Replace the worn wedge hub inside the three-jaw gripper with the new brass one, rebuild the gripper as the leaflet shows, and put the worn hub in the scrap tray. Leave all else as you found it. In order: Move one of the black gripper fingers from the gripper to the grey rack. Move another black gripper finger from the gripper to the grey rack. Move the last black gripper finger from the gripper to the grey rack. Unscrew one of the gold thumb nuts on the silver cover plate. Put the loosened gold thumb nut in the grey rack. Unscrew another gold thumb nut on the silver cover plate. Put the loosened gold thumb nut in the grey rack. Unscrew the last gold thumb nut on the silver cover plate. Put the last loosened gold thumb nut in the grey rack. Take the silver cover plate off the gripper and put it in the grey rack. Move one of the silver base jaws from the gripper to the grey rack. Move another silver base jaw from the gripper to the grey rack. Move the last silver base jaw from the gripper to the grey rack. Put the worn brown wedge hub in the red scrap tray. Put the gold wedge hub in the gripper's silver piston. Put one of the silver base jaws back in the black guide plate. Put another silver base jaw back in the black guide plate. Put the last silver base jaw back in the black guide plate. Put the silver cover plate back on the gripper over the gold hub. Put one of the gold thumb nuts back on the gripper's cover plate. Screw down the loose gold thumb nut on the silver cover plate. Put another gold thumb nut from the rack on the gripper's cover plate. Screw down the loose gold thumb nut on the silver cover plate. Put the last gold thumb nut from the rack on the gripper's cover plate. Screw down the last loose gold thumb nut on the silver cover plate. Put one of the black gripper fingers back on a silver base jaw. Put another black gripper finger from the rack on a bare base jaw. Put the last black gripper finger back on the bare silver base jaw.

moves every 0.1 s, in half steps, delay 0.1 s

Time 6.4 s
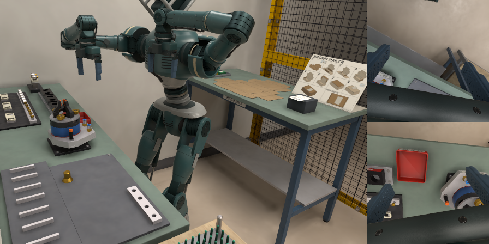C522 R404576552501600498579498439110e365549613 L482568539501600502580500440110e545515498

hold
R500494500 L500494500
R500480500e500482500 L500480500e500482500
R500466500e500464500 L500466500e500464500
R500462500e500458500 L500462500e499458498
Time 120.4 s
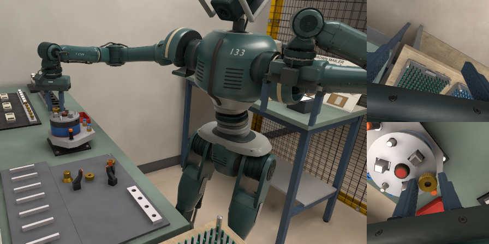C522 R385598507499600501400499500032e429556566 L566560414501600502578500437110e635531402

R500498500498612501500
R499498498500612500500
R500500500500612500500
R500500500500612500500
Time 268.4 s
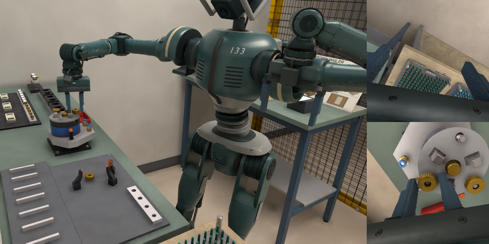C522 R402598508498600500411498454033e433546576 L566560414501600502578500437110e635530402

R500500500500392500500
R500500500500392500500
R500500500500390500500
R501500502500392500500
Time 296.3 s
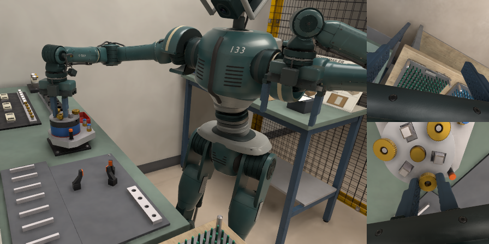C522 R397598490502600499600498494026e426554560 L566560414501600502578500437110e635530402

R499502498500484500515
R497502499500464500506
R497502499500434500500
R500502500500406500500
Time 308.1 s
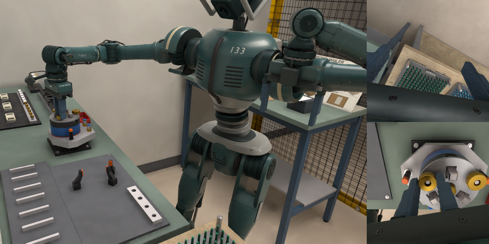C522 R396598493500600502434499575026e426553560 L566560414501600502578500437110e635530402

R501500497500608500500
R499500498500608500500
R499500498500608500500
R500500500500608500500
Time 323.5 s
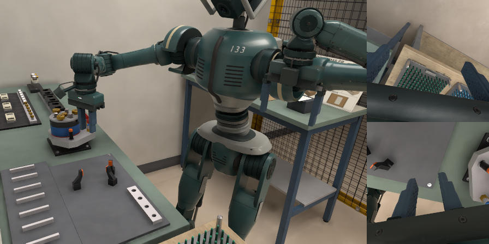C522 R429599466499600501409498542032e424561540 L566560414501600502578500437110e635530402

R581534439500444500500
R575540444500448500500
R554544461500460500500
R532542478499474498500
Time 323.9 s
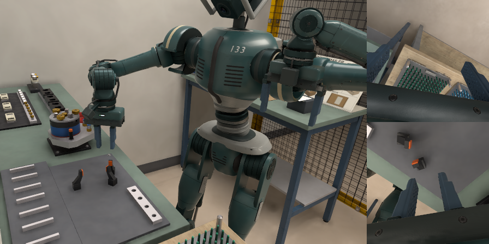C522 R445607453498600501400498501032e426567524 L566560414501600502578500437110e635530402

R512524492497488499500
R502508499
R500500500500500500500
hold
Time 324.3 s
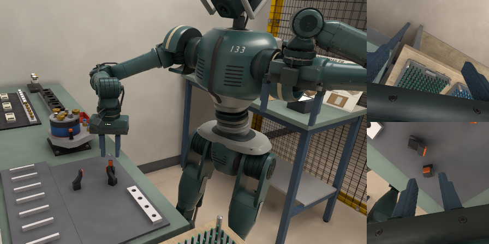C522 R448611451498600500400498493032e427569521 L566560414501600502578500437110e635530402

hold
R500528500
R500556500500502500500
R500556500
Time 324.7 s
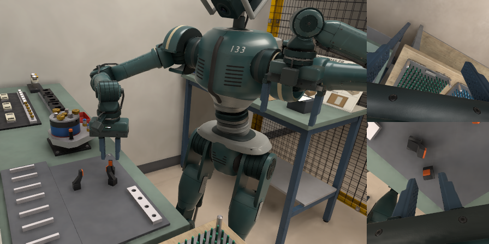C522 R448616451498600501400498493032e428570521 L566560414501600502578500437110e635530402

R498542501
R499522503
hold
R500500500
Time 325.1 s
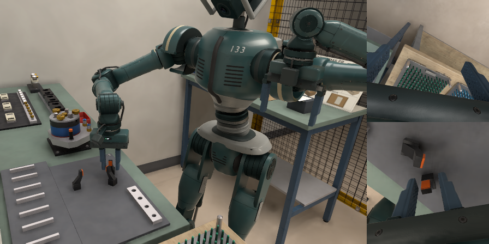C522 R448623452498600501400498494032e429574522 L566560414501600502578500437110e635530402

hold
R500500500500500500468
hold
hold
hold
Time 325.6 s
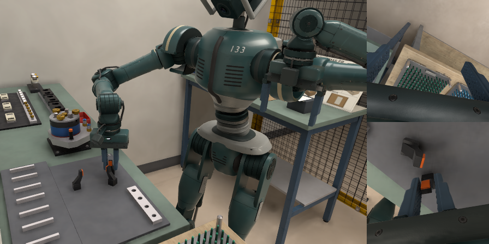C522 R448623452498600501400498494016e429574523 L566560414501600502578500437110e635530402

hold
hold
R500496500
R498480501
R493460508
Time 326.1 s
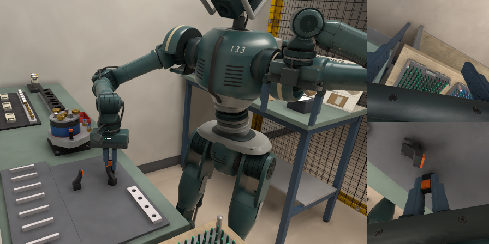C522 R448623452498600501400498494012e429574523 L566560414501600502578500437110e635530402

R473444526
R454438547
R442442559
R436452566
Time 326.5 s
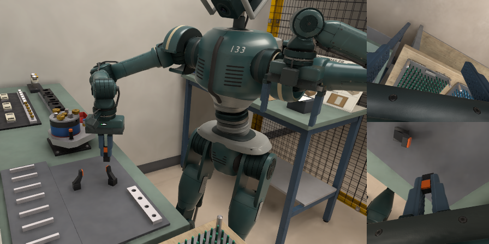C522 R442612457498600500400498494012e426568529 L566560414501600502578500437110e635530402

R434456570
R435456572
R433456572
R432458575
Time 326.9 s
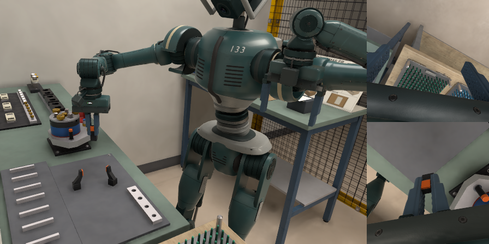C522 R427601472498600500400498494012e424560545 L566560414501600502578500437110e635530402

R430460576
R429458574
R429456574
R429458574500500500500
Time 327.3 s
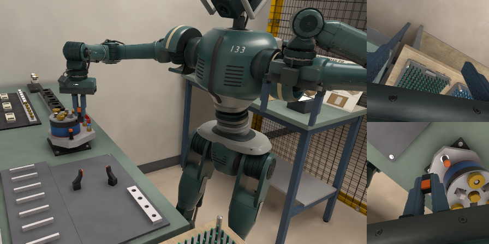C522 R412592489498600500400498494012e426551561 L566560414501600502578500437110e635530402

R433466572
R438476565
R452500548
R469522528
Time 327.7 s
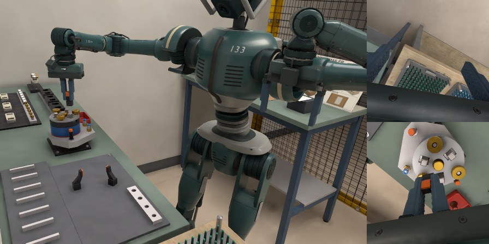C522 R397584504499600500400499494012e430546570 L566560414501600502578500437110e635530402

R486530513
R495524504
R500512500
hold
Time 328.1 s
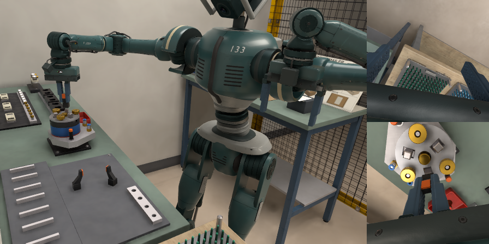C522 R393589508498600500400498494012e431545572 L566560414501600502578500437110e635530402

hold
hold
R499502498
R501504497
R501508497
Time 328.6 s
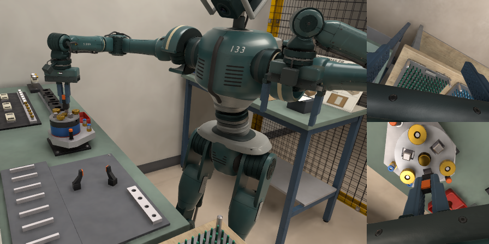C522 R393590508498600500400498494012e431546572 L566560414501600502578500437110e635530402

R502508499
R500508500
R500510500
R500512500
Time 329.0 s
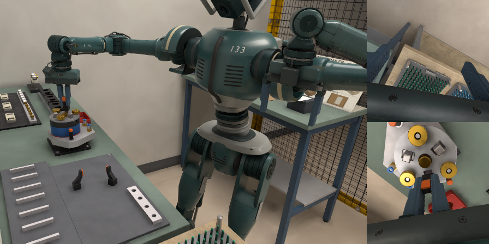C522 R393592508498600500400498494012e431546572 L566560414501600502578500437110e635530402

R500510500
R500510500
R500510500
R502502499
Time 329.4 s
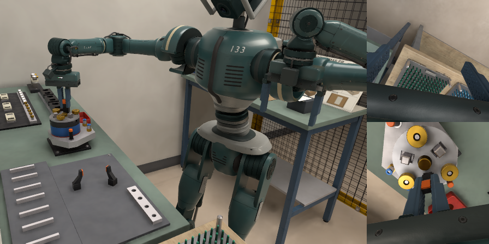C522 R393594508498600500400498494012e431546572 L566560414501600502578500437110e635530402

R502498499
R502496499
hold
hold
R502498499500500500519
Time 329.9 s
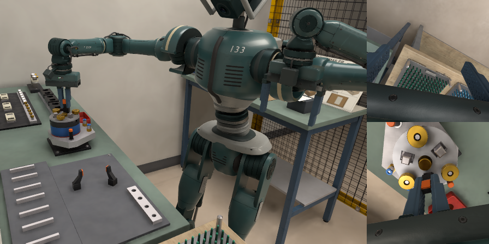C522 R393594508498600500400498494012e431546572 L566560414501600502578500437110e635530402

hold
hold
hold
R498496501
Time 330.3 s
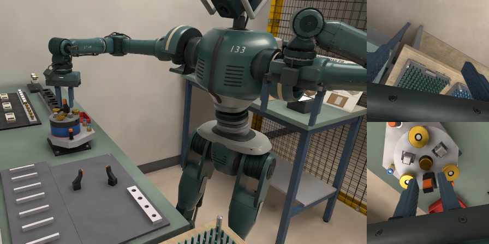C522 R394594508498600500400498494031e431546572 L566560414501600502578500437110e635530402

R498478501
R500458500
R500442500
R502438495500504500500
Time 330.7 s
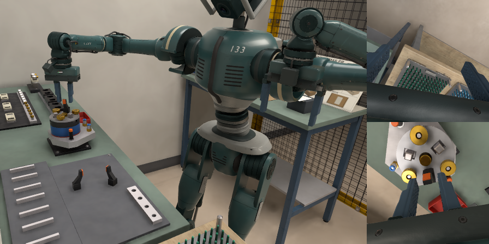C522 R393589508498600500400498494031e431546572 L566560414501600502578500437110e635530402

R510454475500512500500
R520478455500520500500
R531502436500526500500e479512452
R538518422500530500500e478514446
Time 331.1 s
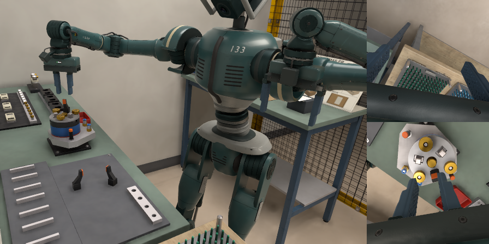C522 R397579501498600500400498505031e428547567 L566560414501600502578500437110e635530402

R541528414500532500500
R543534410500532500500
R542536408500534500500
R542534408500536500500
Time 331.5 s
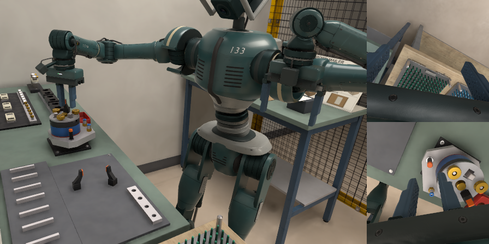C522 R406586482498600501404498529031e424551554 L566560414501600502578500437110e635530402

R542532411499538498500
R541532414500538500500
R541534414498536501500
R542534413498536501500
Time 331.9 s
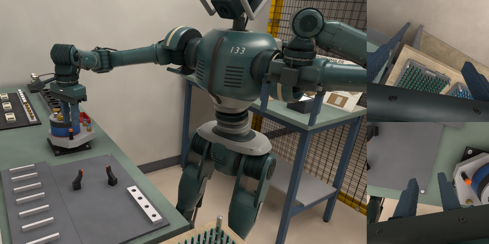C522 R416593463499600502416498554031e422557536 L566560414501600502578500437110e635530402

R543536415500534500500
R543538415500532500500
R541544418498530501500
R538548426498526501500
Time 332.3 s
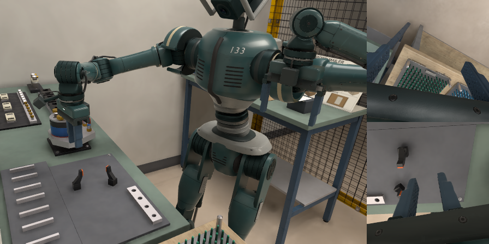C522 R426601444500600502433498574031e425562518 L566560414501600502578500437110e635530402

R527550449500520500500
R514544473498514501500
R504526489498508501500
hold
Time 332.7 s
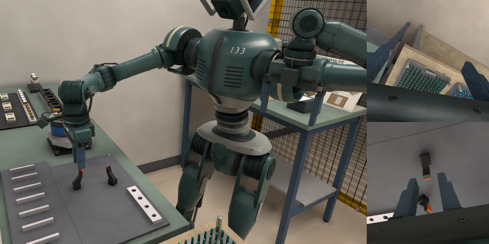C522 R431611434499600502444498583031e430567507 L566560414501600502578500437110e635530402

hold
hold
R496528497
R495552494
R496554497
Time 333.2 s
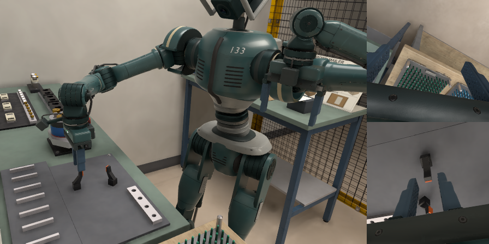C522 R431614434499600502444498583031e431568507 L566560414501600502578500437110e635530402

R499540498
R500522500
hold
hold
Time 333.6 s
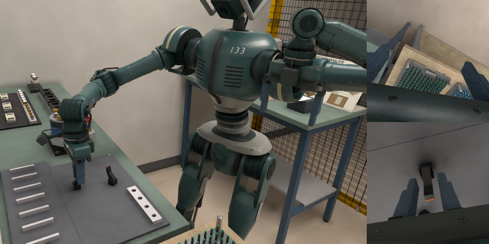C522 R431623433500600502444498583031e432571506 L566560414501600502578500437110e635530402

R500500500500500500470
hold
hold
R500500500
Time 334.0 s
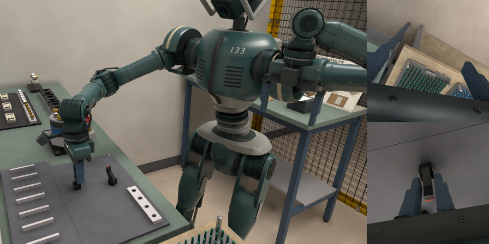C522 R431623433499600502444498583015e432571506 L566560414501600502578500437110e635530402

hold
hold
R500498500
R497482504
R494462510
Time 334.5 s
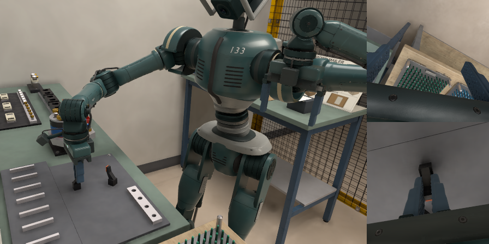C522 R431622433499600502444498583012e432571506 L566560414501600502578500437110e635530402

R482446531
R465438552
R458442569
R456450579
